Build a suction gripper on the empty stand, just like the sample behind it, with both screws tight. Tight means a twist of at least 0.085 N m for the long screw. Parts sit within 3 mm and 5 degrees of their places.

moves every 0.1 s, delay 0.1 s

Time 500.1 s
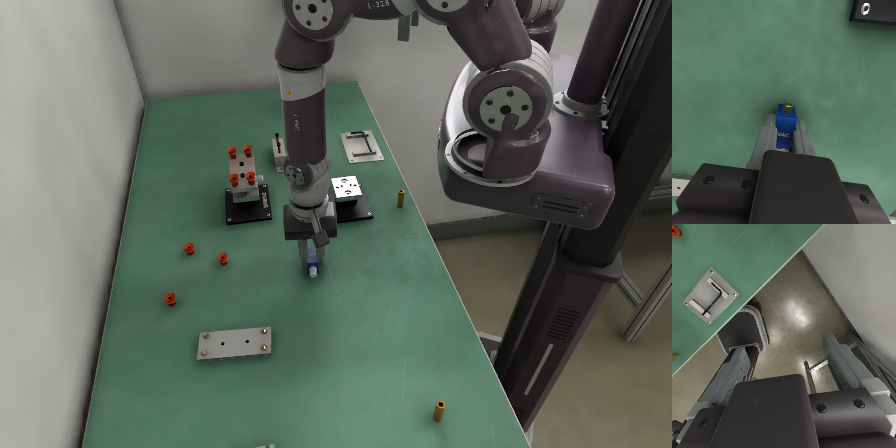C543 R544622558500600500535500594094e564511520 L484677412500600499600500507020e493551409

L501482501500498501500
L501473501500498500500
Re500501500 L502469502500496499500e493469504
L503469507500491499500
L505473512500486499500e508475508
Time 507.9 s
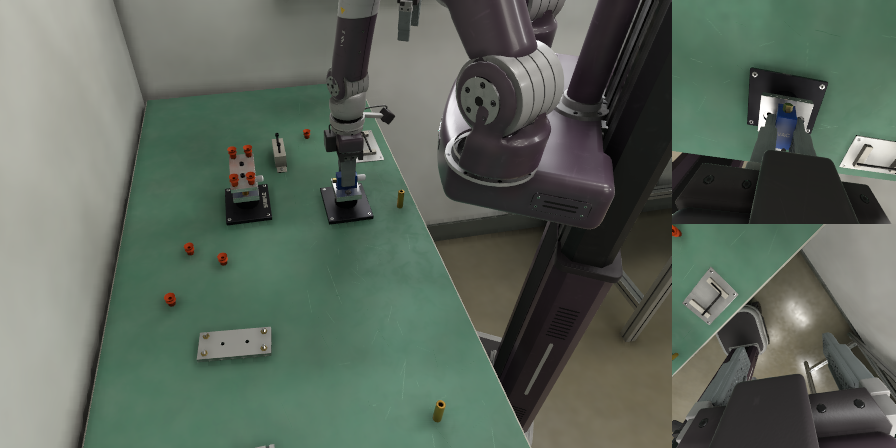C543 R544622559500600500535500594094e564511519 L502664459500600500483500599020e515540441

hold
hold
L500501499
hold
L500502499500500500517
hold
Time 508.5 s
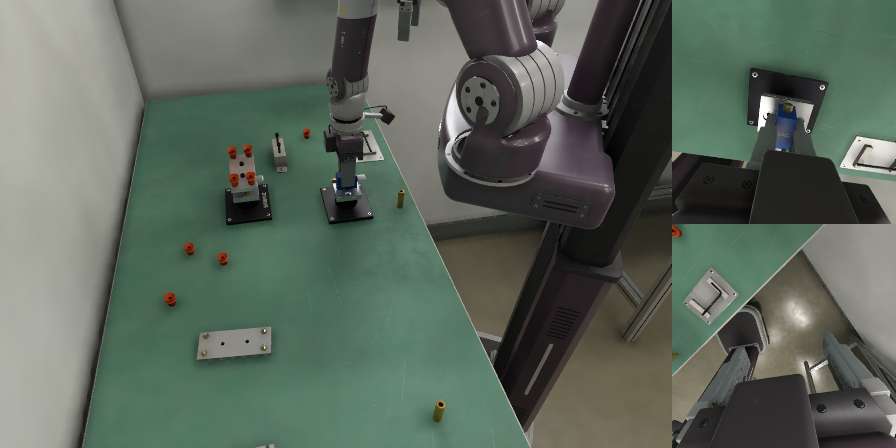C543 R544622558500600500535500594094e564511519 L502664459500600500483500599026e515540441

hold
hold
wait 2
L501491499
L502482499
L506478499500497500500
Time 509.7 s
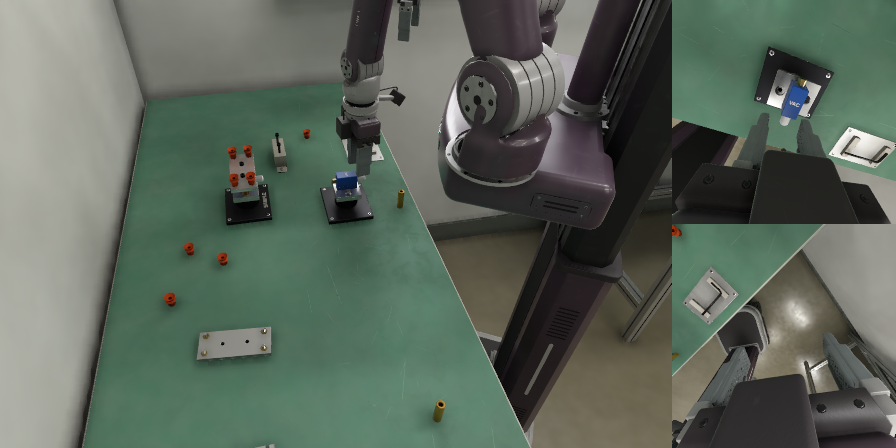C543 R544623558500600500535500594094e564511519 L510655458500600500463500593037e521532439

L524502498500483500500
L524502498500483499500
L522501500501482499500
L522501499501482500500
L522501499500483500500
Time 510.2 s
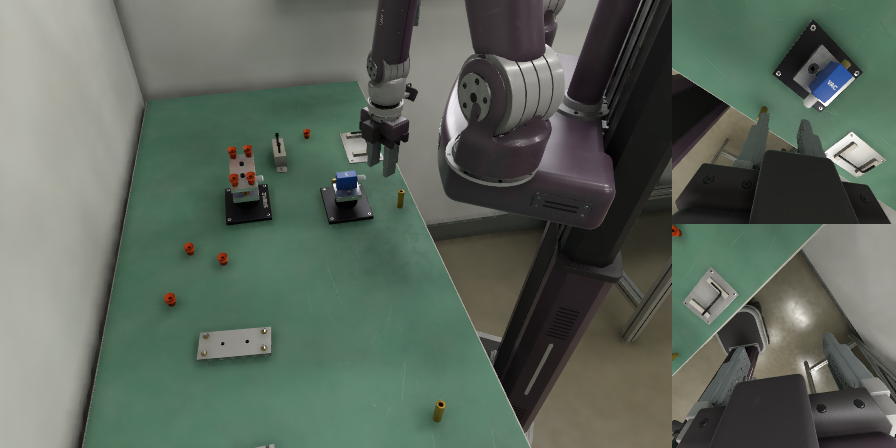C543 R544623558500600500535500594094e564511519 L522656458500600500435500576037e528531442

L521501499500484500500
L519505499500485500500
L516509498500487500497
L512514499500489499500
L509517499501492499500
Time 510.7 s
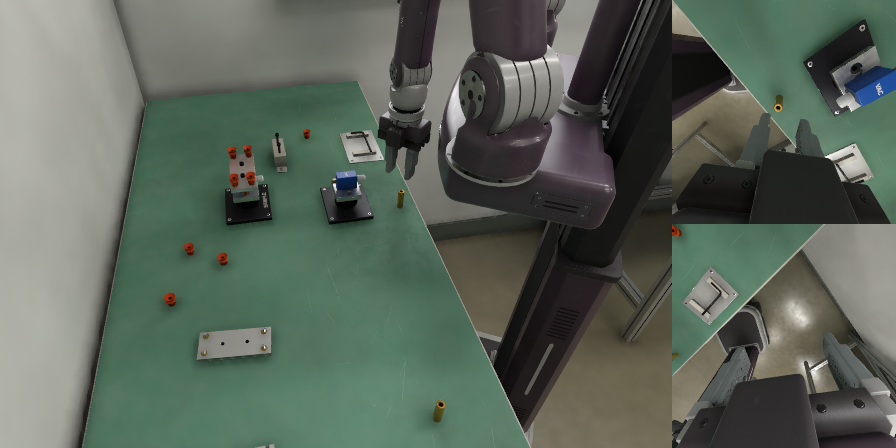C543 R544622558500600500535500594094e564511519 L531659458500600500417500556034e535533445

L506516499500495500500
Re500499501 L503510500500497500500e502511503
L502505500501498500500
L501501499
hold
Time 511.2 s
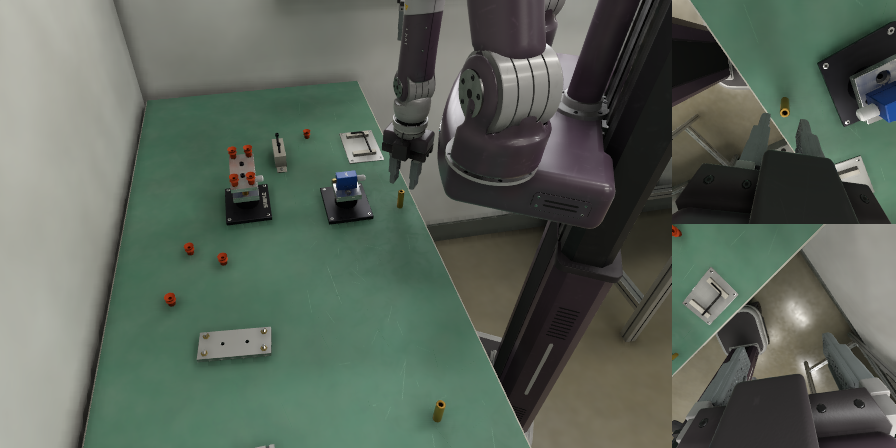C543 R544623559500600500535500594094e563511520 L534666458500600500413500549034e536539447

hold
L500503499500500500497
L500507499500500500493
L500510498
L500511498
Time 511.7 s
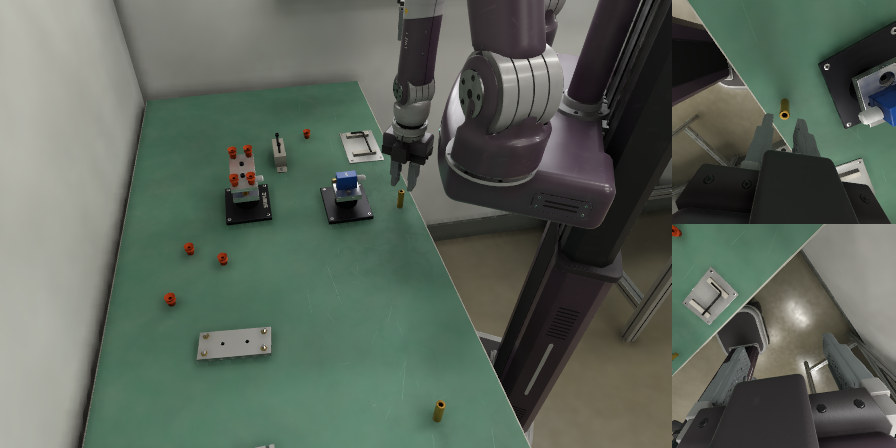C543 R544623558500600500535500594094e563511520 L533668458500600500413500549027e536541447

L500510499
L500508499500500500496
L500506499
L500504499
L500502499
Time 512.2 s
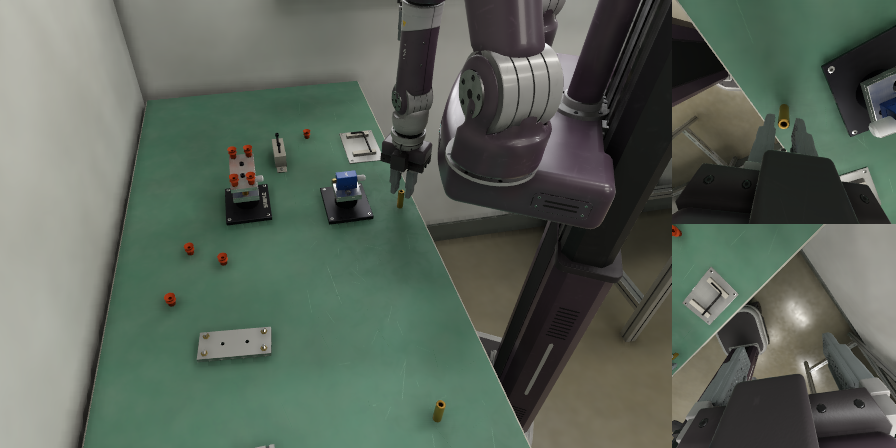C543 R544623558500600500535500594094e563511520 L533672458500600500413500549023e536546448

hold
hold
L501500499500500500476
hold
hold
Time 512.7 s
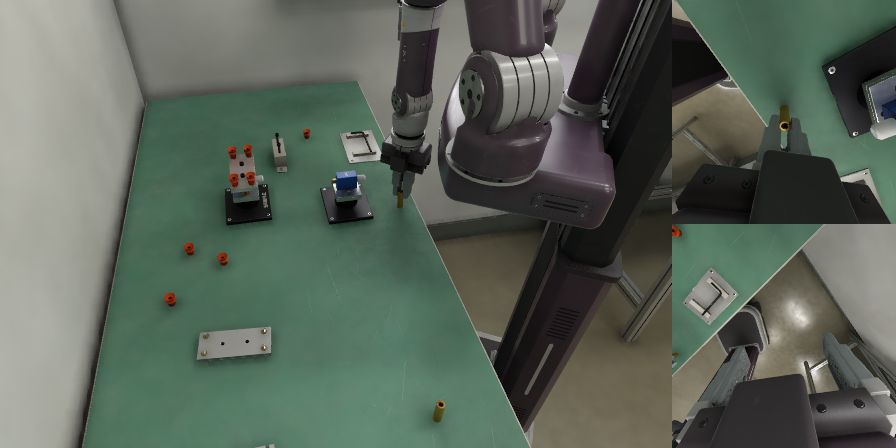C543 R544622558500600500535500594094e563511520 L533673458500600500413500549012e536546449

hold
L500499499
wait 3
L500493499501499500500
L500484499501497500500
L498476500500495500500
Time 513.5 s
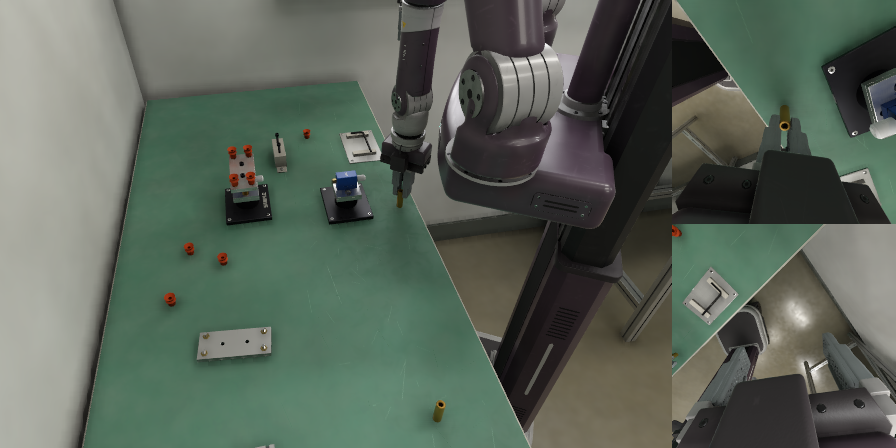C543 R544623559500600500535500594094e563511520 L533672458500600500413500549012e536546448

L496472501499493500500
L488472506499490500500
L480476512500486500500
L475483515500484500500
L473489516500484500500
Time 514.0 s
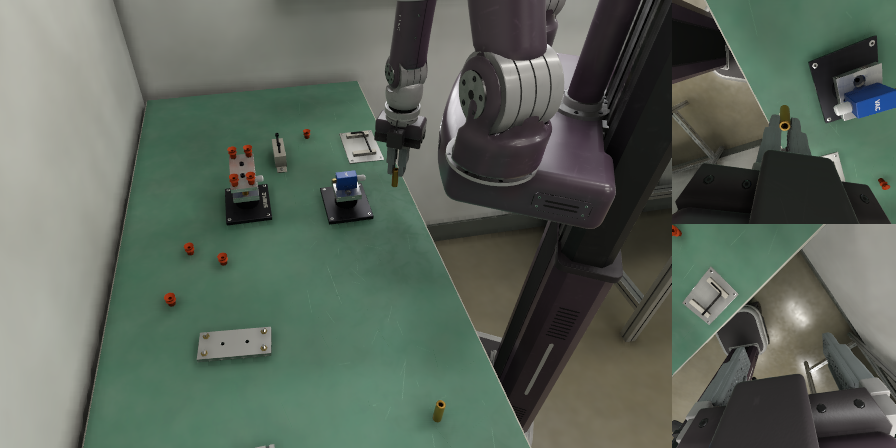C543 R544623558500600500535500594094e563511520 L528658461500600500406500534012e533534445

L473492516500484501500
L473492514500484501500
L472494507500484501500
L471496500500484501500
L473498494500486500500
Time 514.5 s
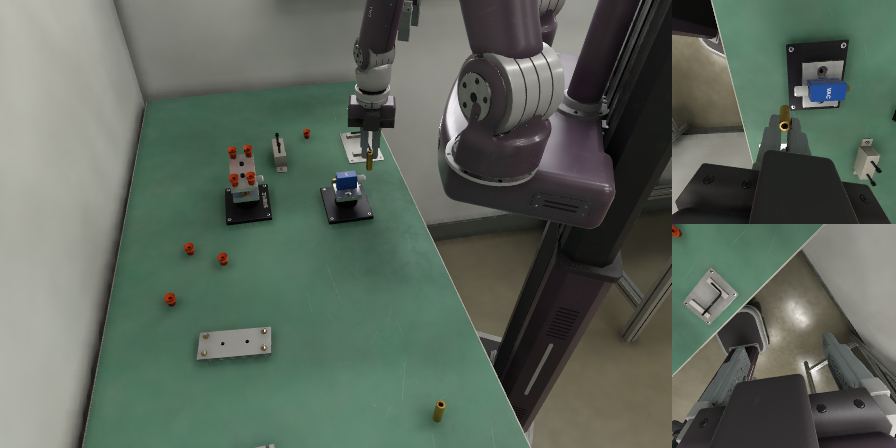C543 R544623559500600500535500594094e563511520 L513654469500600500400500505012e525533444

L476501490500488500500
L481505490500490501500
L486508493500493501500
L493509496500496501500
L498508498
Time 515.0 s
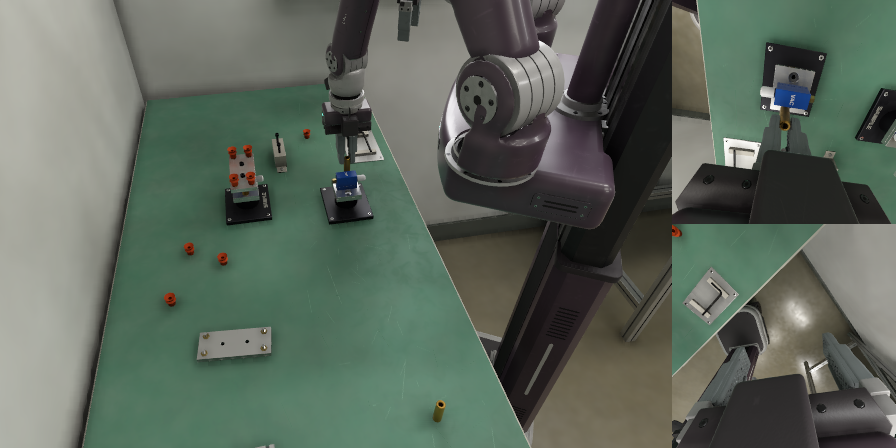C543 R544622558500600500535500594094e564511520 L502656466500600500401500484012e518535441

L501505499
hold
hold
hold
L500500498
L500501498
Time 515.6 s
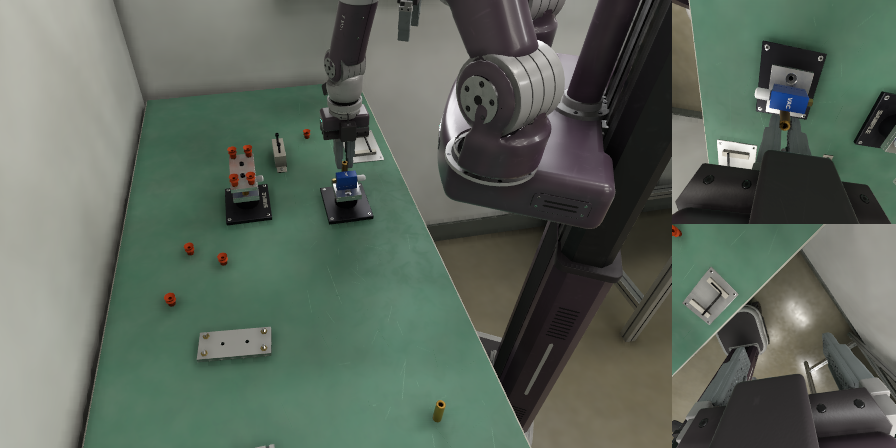C543 R544623558500600500535500594094e564511520 L501659466500600500402500482012e517537442

L501502498
L501502498
hold
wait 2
L500500498
L500501498
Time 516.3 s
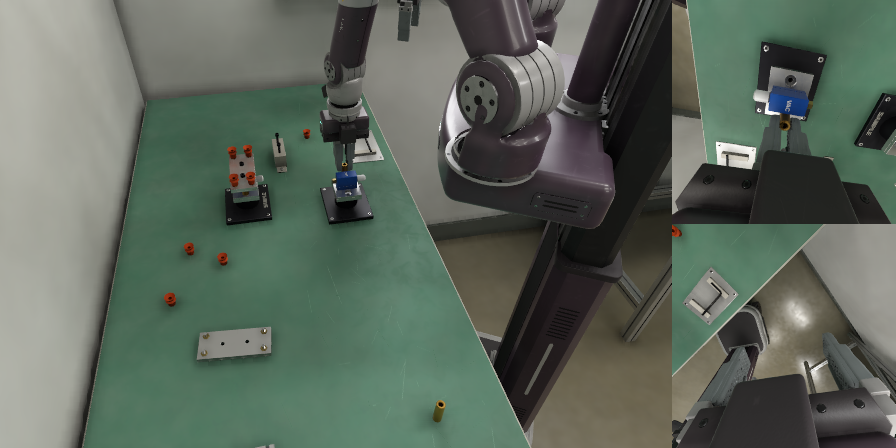C543 R544623558500600500535500594094e564511520 L501660466500600500402500482012e516538442

L500502499
L501502499
L501503498
L501502498
L500502499
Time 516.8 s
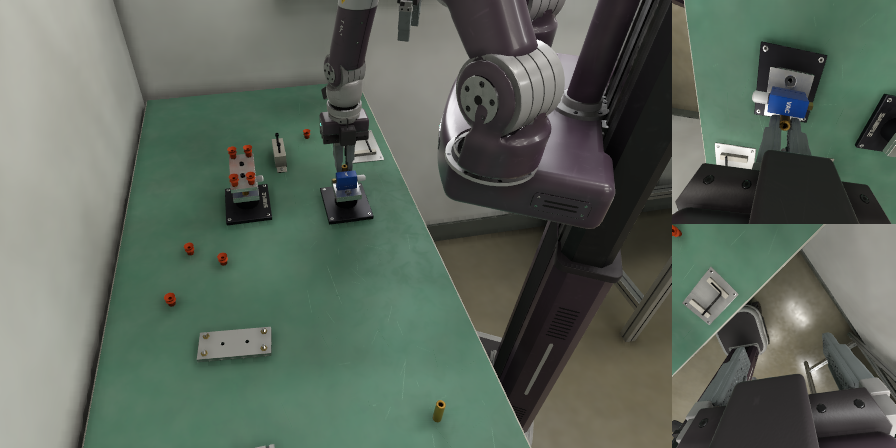C543 R544623558500600500535500594094e564511520 L501661465500600500402500482012e516539443

L501502499
hold
hold
L500501498
L500500498500500500516
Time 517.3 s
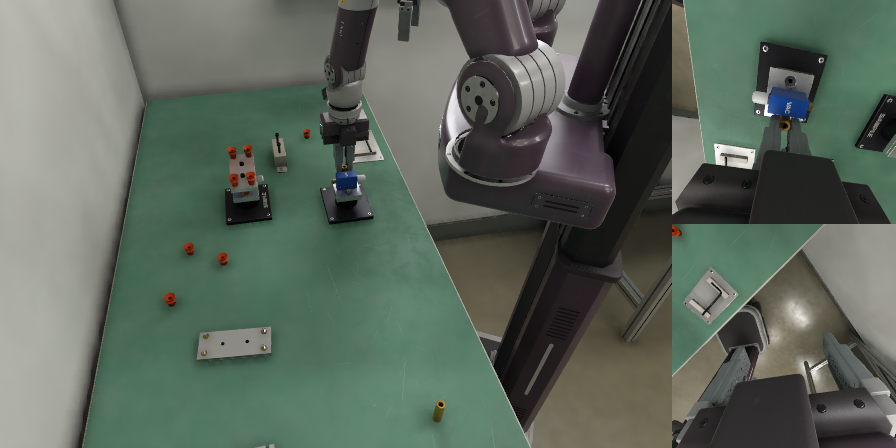C543 R544623558500600500535500594094e563511520 L501661465500600500402500482012e516539443

hold
hold
hold
hold
hold
L501491499
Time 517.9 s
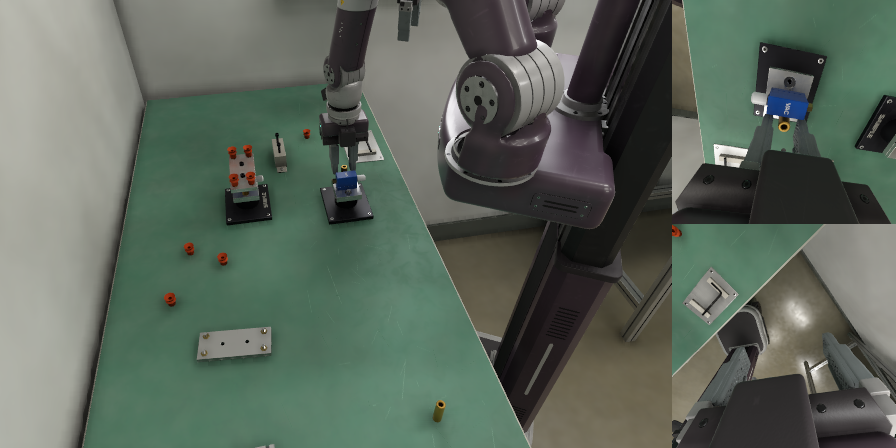C543 R544622558500600500535500594094e564511520 L501661465500600500402500482028e516539443

L500482498501501500500
L499476492501503500500
L497475483500505500500
L492481469500509500500
L487489456499514500500
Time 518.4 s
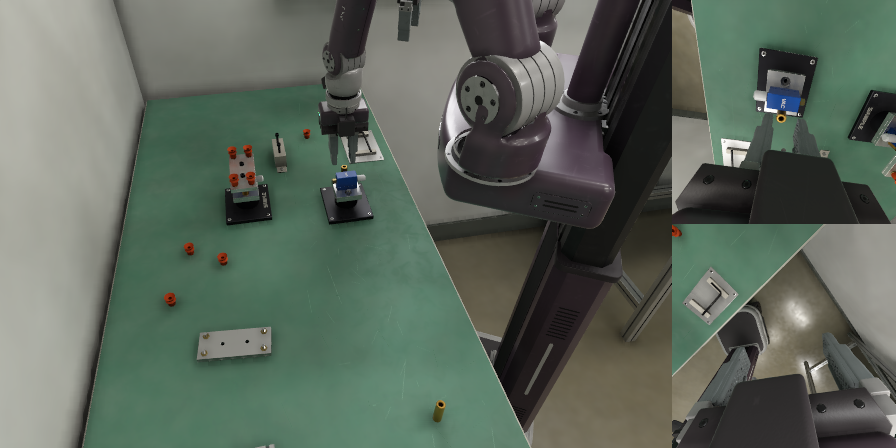C543 R544623558500600500535500594094e564511520 L500652462500600501401500486028e517532438

L486496450499516500500
L487499450499516500500
L487500450499516500500
L487500449499517500500
L489500447500517500500
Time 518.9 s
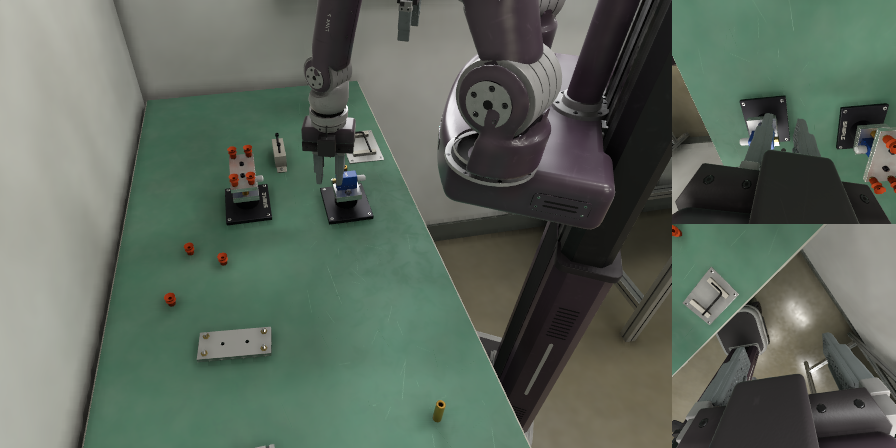C543 R544623558500600500535500594094e564511520 L492650438500600501401500514028e510526423

L492501446500518500500
L497502447499518500500
L502502449499518500500
L505502451499518501500
L505503452499518501500
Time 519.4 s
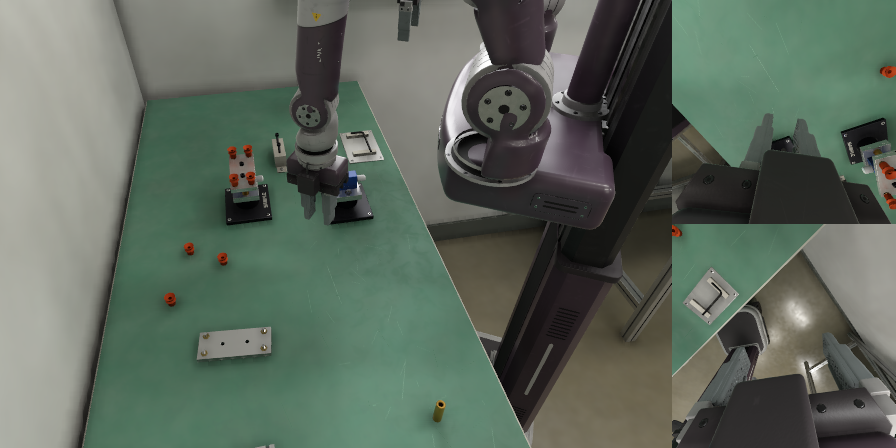C543 R544622558500600500535500594094e564511520 L489650411501600501411500545028e504525405

Re500499500 L506504451499519500500e498503465
L505503450499519500500e502504463
Re500500499 L505503450499518500500e505503462
L506503451500518500500
Re500499500 L508502451500518500500e508503463
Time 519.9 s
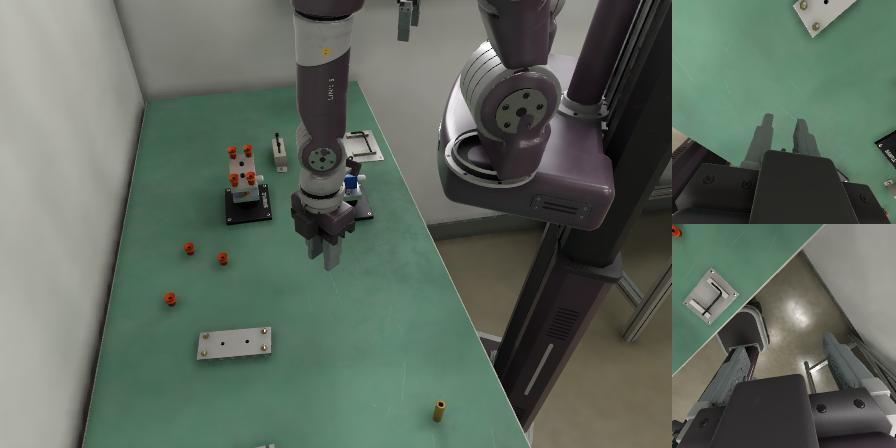C543 R544623558500600500535500594094e564511520 L491652386500600500431500572028e503526387

Re500499500 L513502452500519500500e518505465
L521503454499518500500
L529503457499518500500
L535503461499517500500
L537503463500517500500
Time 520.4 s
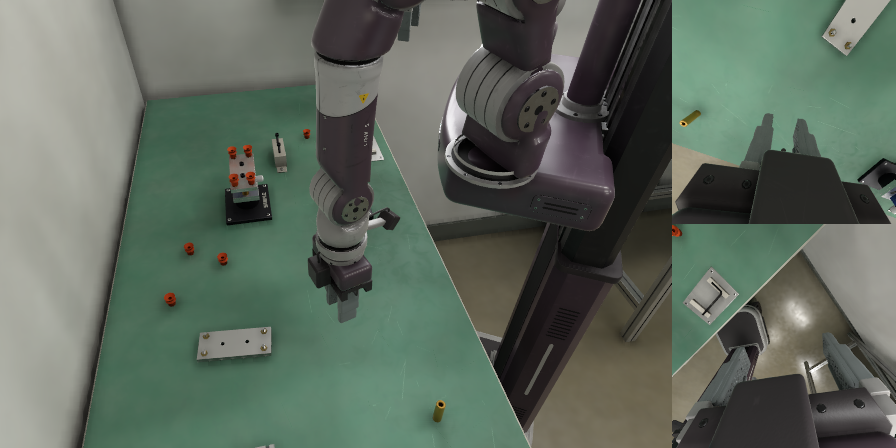C543 R544622558500600500535500594094e563511520 L499654362500600500459500591028e508528367

L536502463500517500500
L537501463499516499500
L537501464499516499500
L537503466499516499505
L534507470499514499500
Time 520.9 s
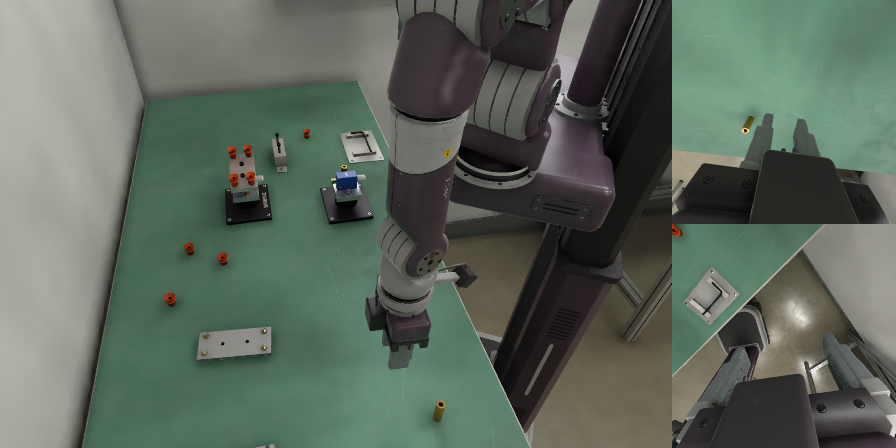C543 R544622558500600500535500594094e563511520 L519656343499600501488499599028e523529348

L529510476498511499500
L523513485498507499500
L518515491499505499500
L513513495
L509510497499502499500
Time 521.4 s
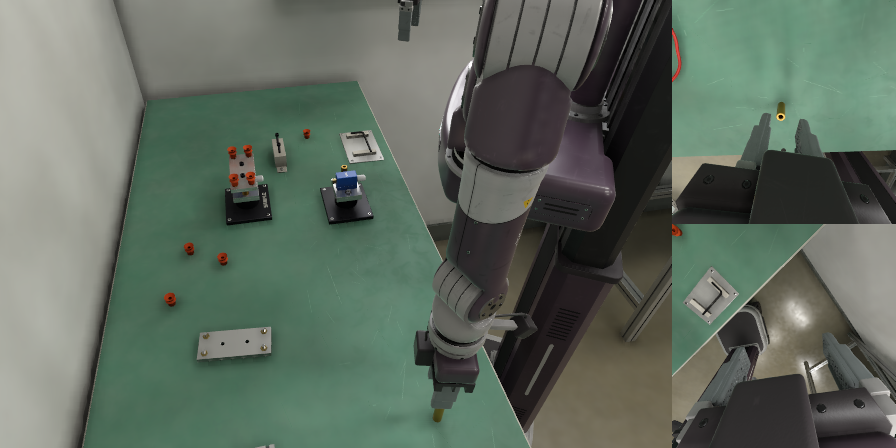C543 R544622558500600500535500594094e563511520 L533662333500600501506499600033e536536340

hold
L501501499
L500500500500500500500
hold
hold
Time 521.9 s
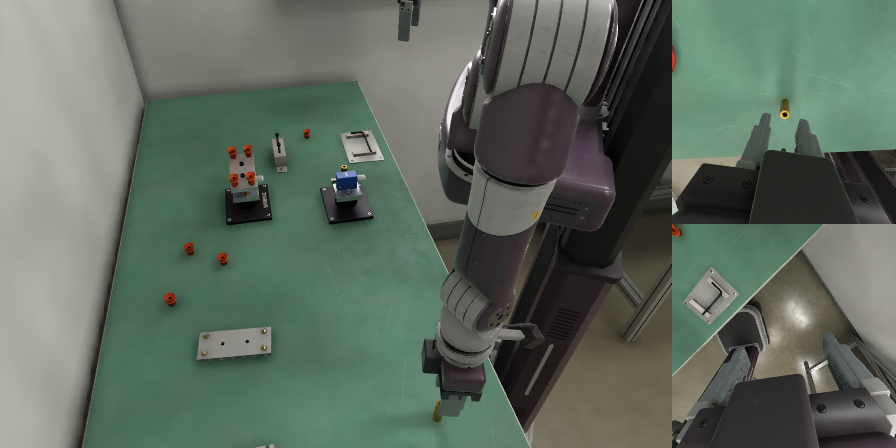C543 R544622558500600500535500594094e563511520 L535665332500600500508500600033e537539341

L501503500500500500503
L501506500500500500495
L501510500
L500512500500500500497
L500512501
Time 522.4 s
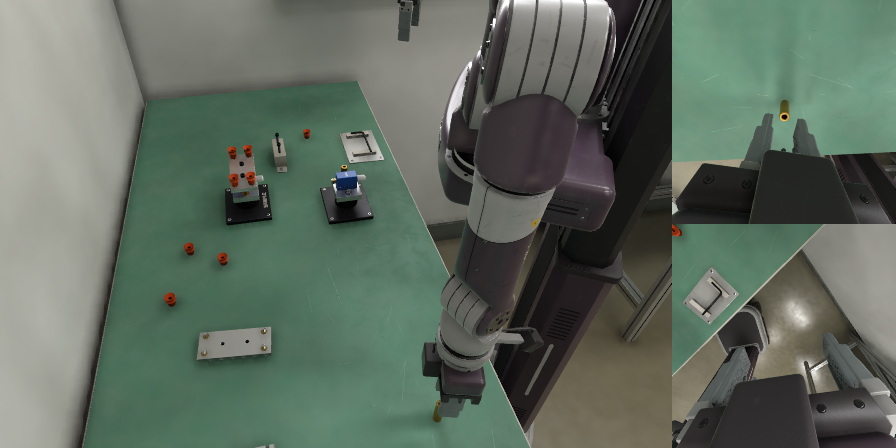C543 R544622558500600500535500594094e563511520 L535668332500600500508500600028e538541341

L501509500
L501506500
L500504500
L500502500
L500501500500500500503
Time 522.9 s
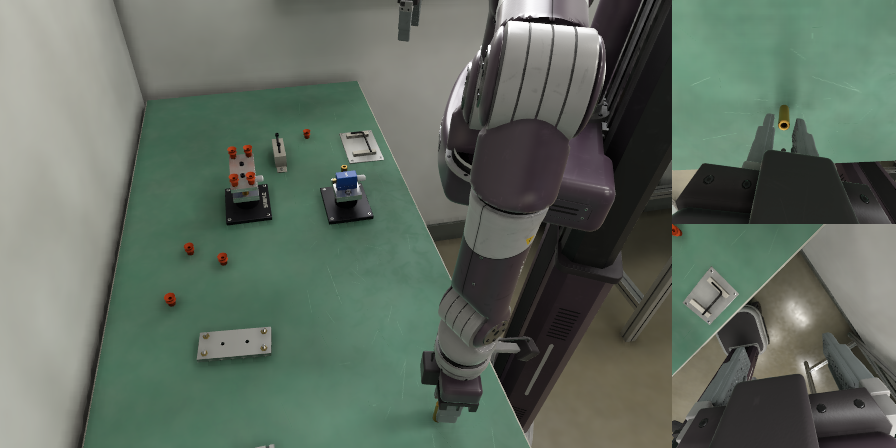C543 R544622558500600500535500594094e563511520 L535673333500600500508500600025e538546341

hold
L500499500500500500472
hold
hold
hold
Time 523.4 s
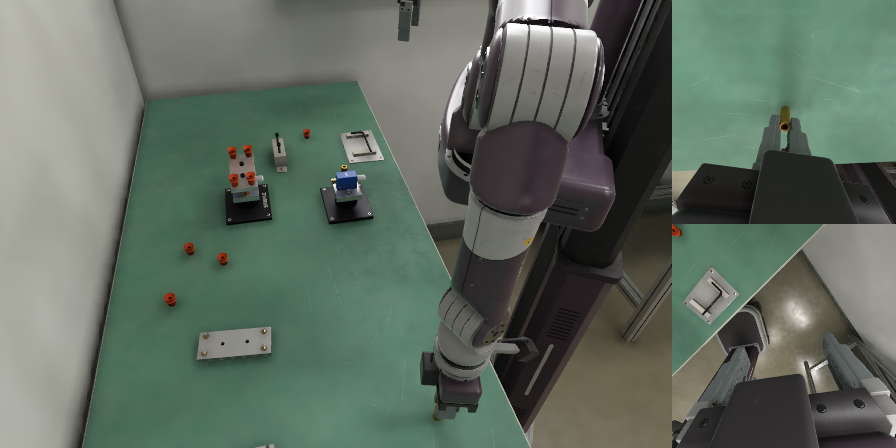C543 R544622558500600500535500594094e563511520 L535673333500600500508500600012e538546341

hold
hold
L500491500500501500500
L499482501
L497475505500503500500
L492472509500505500500
